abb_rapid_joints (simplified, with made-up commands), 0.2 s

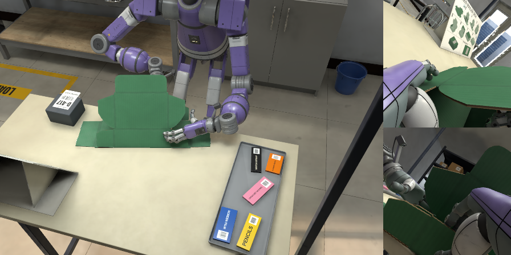R joints 55 52 -84 136 -53 -59 90, 405 -40 854, 66 29 -70, 63 29 72, 29, tips 15 25 124, 21 69 126, 4 69 125, -12 69 122. L joints 47 15 -4 86 88 -82 10, 483 48 864, -46 -85 -26, -89 46 8, 96, tips 15 36 106, 21 -129 107, 4 -130 108, -13 -130 105. Torso joints 390. Base. Camera 1414 398 1916, -64 -20 -74, -28 96 -2
T_ROB_R: MoveAbsJ [55.1,52.3,-83.8,135.6,-53.5,-58.9,89.9], v10, fine, tool0;
T_ROB_R: g_MoveTo 29.1;
T_ROB_R: Set_thumb [15.0,24.9,124.4];
T_ROB_R: Set_index [21.2,69.1,125.5];
T_ROB_R: Set_middle [4.1,68.9,125.3];
T_ROB_R: Set_ring [-12.1,69.2,121.7];
T_ROB_L: MoveAbsJ [47.3,14.6,-3.6,85.7,87.8,-81.7,10.2], v10, fine, tool0;
T_ROB_L: g_MoveTo 96.0;
T_ROB_L: Set_thumb [15.4,36.2,106.2];
T_ROB_L: Set_index [20.5,-129.5,107.3];
T_ROB_L: Set_middle [4.2,-130.3,108.1];
T_ROB_L: Set_ring [-13.4,-130.5,104.7];
Set_torso [389.9];
Set_base [0.0,0.0,0.0];

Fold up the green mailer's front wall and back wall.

T_ROB_R: MoveAbsJ [54.0,58.0,-85.3,138.1,-59.8,-56.0,95.4], v150, fine, tool0;
T_ROB_R: g_MoveTo 37.2;
T_ROB_R: Set_thumb [14.9,18.9,124.4];
T_ROB_R: Set_index [21.2,74.1,125.5];
T_ROB_R: Set_middle [4.1,74.9,125.3];
T_ROB_R: Set_ring [-12.1,75.2,121.7];
T_ROB_L: MoveAbsJ [47.4,14.6,-3.8,85.4,87.6,-81.8,10.8], v10, fine, tool0;
T_ROB_L: Set_thumb [15.4,36.1,106.3];
T_ROB_L: Set_index [20.8,-129.3,107.3];
T_ROB_L: Set_middle [4.4,-130.0,108.7];
T_ROB_L: Set_ring [-15.9,-130.8,104.6];
